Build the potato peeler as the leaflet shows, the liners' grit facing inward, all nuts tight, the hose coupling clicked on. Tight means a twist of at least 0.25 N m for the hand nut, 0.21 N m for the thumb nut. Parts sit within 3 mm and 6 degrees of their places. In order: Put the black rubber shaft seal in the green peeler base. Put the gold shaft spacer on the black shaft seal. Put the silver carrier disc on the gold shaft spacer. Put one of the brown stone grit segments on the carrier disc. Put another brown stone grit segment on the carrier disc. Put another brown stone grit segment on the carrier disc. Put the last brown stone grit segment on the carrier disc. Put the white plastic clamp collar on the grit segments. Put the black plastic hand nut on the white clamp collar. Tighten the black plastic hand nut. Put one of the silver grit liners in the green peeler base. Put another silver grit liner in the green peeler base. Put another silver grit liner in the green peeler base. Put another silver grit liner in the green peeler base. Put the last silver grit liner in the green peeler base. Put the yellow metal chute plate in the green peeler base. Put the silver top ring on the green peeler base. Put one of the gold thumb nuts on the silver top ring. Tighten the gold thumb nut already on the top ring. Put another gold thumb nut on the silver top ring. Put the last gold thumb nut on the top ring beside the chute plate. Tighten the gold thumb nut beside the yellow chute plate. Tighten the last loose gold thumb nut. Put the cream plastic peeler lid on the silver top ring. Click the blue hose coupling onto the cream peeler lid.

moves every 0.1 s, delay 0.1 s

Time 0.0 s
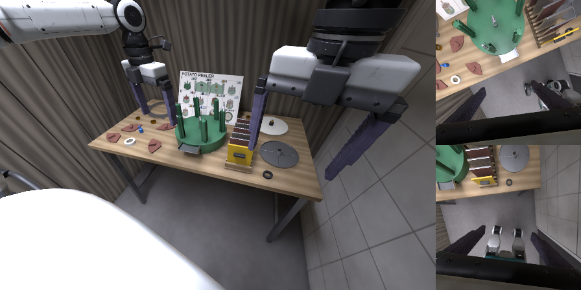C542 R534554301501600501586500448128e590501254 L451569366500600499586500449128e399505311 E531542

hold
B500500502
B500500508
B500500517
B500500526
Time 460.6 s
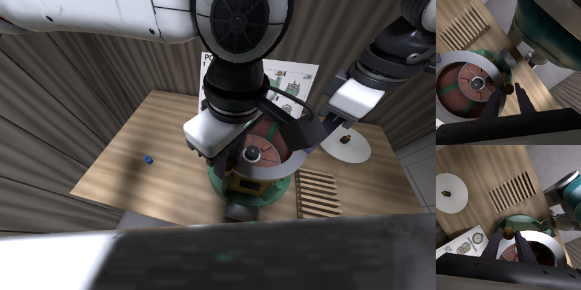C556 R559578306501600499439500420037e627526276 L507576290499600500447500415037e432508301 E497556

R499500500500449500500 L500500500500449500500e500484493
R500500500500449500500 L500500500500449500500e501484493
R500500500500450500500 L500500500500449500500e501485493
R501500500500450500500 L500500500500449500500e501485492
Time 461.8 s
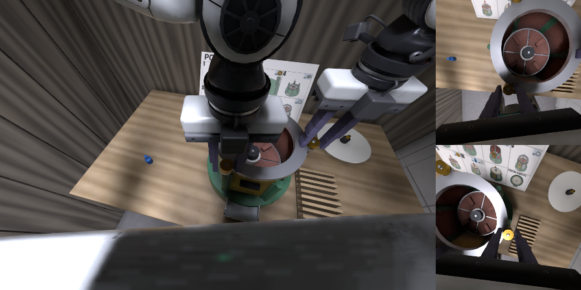C556 R560578305500600501599500510037e627529277 L506576291500600500598500519037e435486288 E497556

R500500500500455500500 L500500500500455500500e506485487
R500499500500461500500 L500500500500461500500e506487488
R500500500500470500500 L500500500500470500500e505490490
R500500500500479500500 L500500500500480500500e503493493
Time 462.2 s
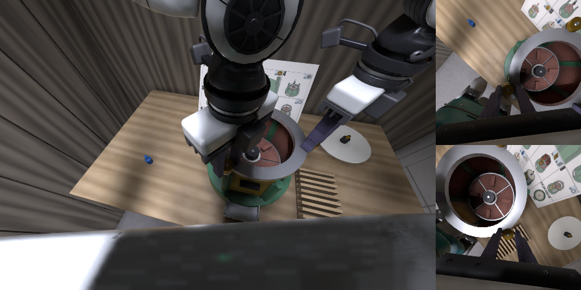C556 R560577305499600501577500564037e627530278 L505576290500600500570500571037e438480283 E497556

R500500500500489500500 L500499500500490500500
L500500500
hold
hold
R500500500500500500463 L500500500500500500463
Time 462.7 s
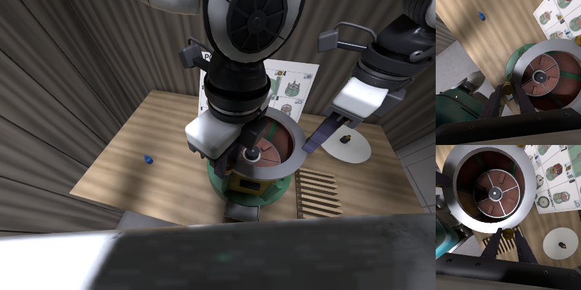C556 R560577305499600501570500571037e627530278 L506576290500600500564500577037e439479282 E497556

hold
hold
hold
hold
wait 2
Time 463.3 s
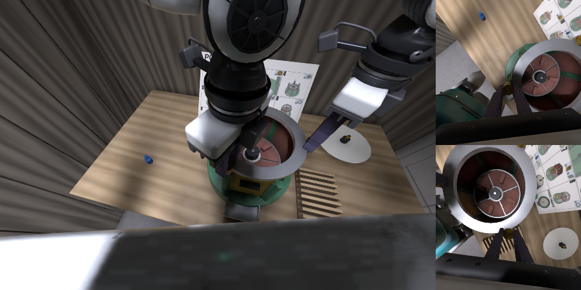C556 R560577305499600501570500571027e627530278 L505576290500600500564500577027e439479282 E497556

hold
R500500501500507499500 L500500500500507499500
R500500501500516499500 L500500500500515499500
R500500501500525500500 L500500500500525500500
R500500501501533500500 L500500500500533500500
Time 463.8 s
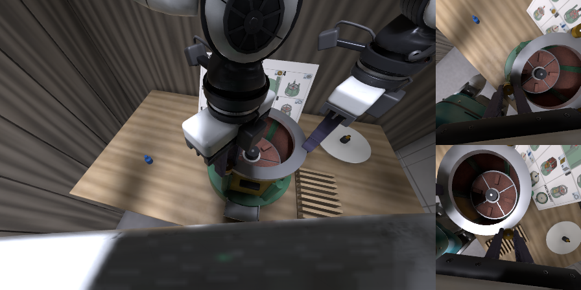C556 R560577304500600501584500554027e626530278 L505576290500600500579500561027e437481284 E497556

R500500501501541500500 L500500500500540500500e494513511
R501500500500546500500 L500500500500545500500e494514512
R501500501500548500500 L500500500500547500500e494516513
R501500501500549500500 L500500500500548500500e494517512
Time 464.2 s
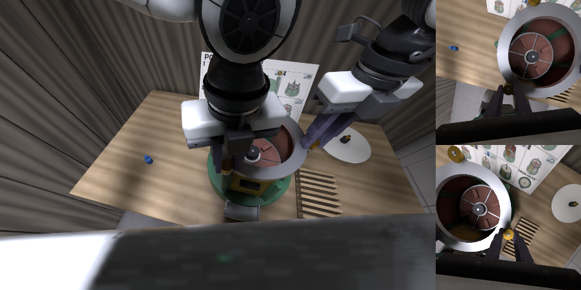C556 R559578304500600501600500492027e627529278 L506576291500600500600500500027e435488290 E497556

R501500501500549500500 L500500500499548500500e495517511
R501500501500549499500 L500500500499548500500e496516511
R501500501500549499500 L500500500500548500500e496516510
R501500501500549500500 L499499500500547500500e496516509
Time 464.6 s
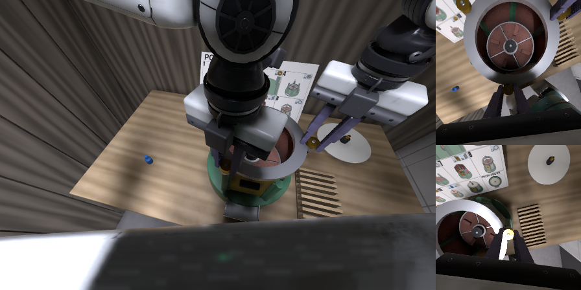C556 R559578305501600500569500428027e627528277 L507576291500600499574500433027e433495295 E497556

R501500500500549500500 L499499500500547500500e497515508
R501500500500548499500 L499499500500547500500e498514508
R501501500500544499500 L499499500500543500500e498513507
R501501500500539500500 L499499500500537500500e499511505
